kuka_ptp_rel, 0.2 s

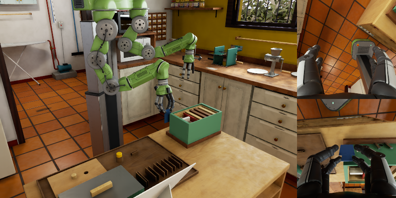R joints -30 -24 34 104 43 -141 22, 377 -84 154, 17 -12 -98, 53 85 -1, 38, tips 19 -27 147, 18 27 147, -18 22 149, -18 -21 149. L joints 26 -39 96 55 60 -147 123, 395 355 256, 0 0 -100, 0 -100 0, 126, tips 18 74 147, 18 -74 147, -18 -74 147, -18 74 147. Torso joints 830. Base. Camera 787 -1255 725, -38 85 -38, 92 40 -1

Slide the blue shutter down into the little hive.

R: PTP_REL {A1 -2.06, A2 2.71, A3 0.32, A4 -3.07, A5 -0.80, A6 0.08, A7 1.80}
